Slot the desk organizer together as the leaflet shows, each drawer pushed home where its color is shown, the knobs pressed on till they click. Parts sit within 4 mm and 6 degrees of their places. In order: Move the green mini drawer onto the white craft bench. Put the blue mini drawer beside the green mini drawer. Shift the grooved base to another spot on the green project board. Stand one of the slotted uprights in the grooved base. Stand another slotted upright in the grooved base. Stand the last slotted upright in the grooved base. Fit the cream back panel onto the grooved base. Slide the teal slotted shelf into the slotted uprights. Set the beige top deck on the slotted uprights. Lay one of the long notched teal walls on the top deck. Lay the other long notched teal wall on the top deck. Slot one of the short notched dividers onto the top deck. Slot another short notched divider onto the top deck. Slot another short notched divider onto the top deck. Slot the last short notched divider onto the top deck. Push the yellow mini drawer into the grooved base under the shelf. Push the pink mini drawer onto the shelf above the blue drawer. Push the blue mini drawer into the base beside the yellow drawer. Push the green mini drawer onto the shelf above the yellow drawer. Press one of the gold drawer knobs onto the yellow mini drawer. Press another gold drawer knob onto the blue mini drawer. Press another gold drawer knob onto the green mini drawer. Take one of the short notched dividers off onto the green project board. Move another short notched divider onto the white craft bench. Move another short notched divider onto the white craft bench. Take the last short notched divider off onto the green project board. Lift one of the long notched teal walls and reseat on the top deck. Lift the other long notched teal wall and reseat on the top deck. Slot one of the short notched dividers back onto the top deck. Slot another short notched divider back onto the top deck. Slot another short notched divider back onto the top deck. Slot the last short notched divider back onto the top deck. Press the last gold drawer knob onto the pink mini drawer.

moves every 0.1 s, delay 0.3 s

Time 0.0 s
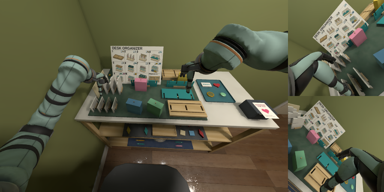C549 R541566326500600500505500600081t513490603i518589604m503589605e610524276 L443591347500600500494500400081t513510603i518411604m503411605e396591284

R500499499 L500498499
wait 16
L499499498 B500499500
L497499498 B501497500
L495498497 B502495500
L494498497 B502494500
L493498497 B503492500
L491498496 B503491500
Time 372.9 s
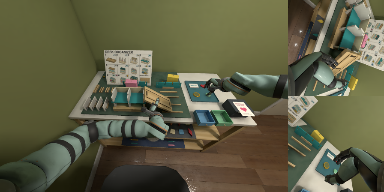C547 R590598348501598517523483596045t513510605i518568606m503568605e621528261 L514610335532494595534407483045t513489605i517432605m503432605e439602292

L495503490494499509500e508507491
L497502493496500507500
L498501495498501505500
L498500497499500502500
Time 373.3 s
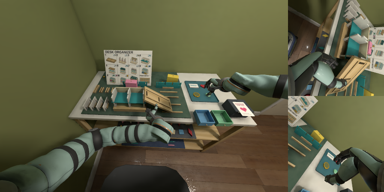C547 R590598348501598517523483596045t513510605i518568606m503568605e621527261 L511614329528513595552415496045t513489605i517432605m503432605e444608286

hold
hold
hold
hold
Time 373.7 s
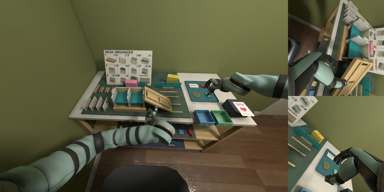C547 R590598348501598517523483596045t513510605i518568606m503568605e621527261 L510615328528518594557418499045t513489605i517432605m503432605e445610284

L500500501i500501500
L500503504i501500500
L501507507t500495500i500503500m500501500
L502510511t500498500i500502500m500502500
L504512516t500496500i500503500
L505512519t500501500i500501500
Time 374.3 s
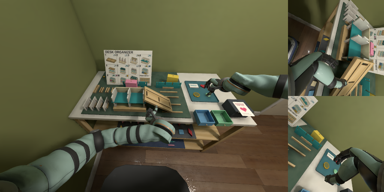C547 R590598348501598517523483596045t513510605i518568606m503568605e621527261 L511617329528518594557418499044t513489605i518432605m503432605e445609285

L505509520t500501500
L504506520t500501500
L504504518500501499500
L504503517
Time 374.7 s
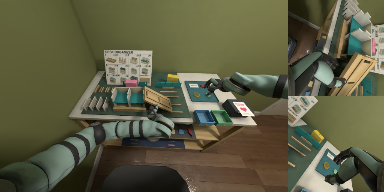C547 R590598348501598517523483596045t513510605i518568606m503568605e621527261 L513622336527517595557418499039t513486605i518435605m503434605e446603290

L504502516
L504501514
L503501513
L502500512
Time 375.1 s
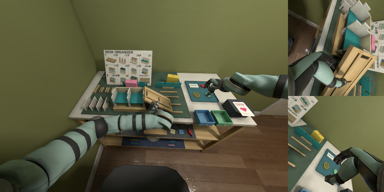C547 R590598348501598517523483596045t513510605i518568606m503568605e621527261 L516625346528517595557418498040t513487605i518435605m503434605e447598295

L501500510
L501500508
L500500506
L500499503
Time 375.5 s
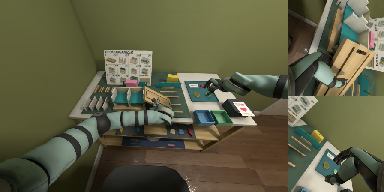C547 R590598348501598517523483596045t513510605i518568606m503568605e621527261 L518626352528517594557418498040t513487605i518435605m503434605e450594297

hold
hold
hold
hold
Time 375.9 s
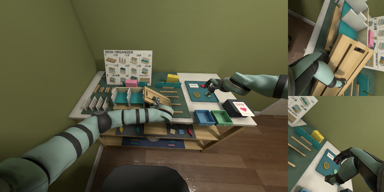C547 R590598348501598517523483596045t513510605i518568606m503568605e621527261 L518626354528517594557418498040t513487605i518435605m503434605e451592298

hold
L498498499
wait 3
L499499500t500495500i500505500m500505500
L499499501
Lt500495500i500505500m500505500
L499498500t500495500i500505500m500505500
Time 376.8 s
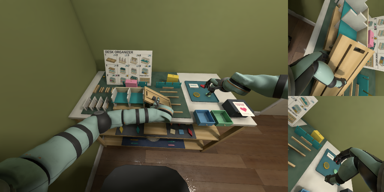C547 R590598348501598517523483596045t513510605i518568606m503568605e621527261 L518626354528517594557418498040t513487605i518435605m503434605e451592298

Lt500496500i500505500m500505500
Lt500495500i500506500m500505500
Lt500495500i500506500m500505500
Lt500495500i500506500m500505500
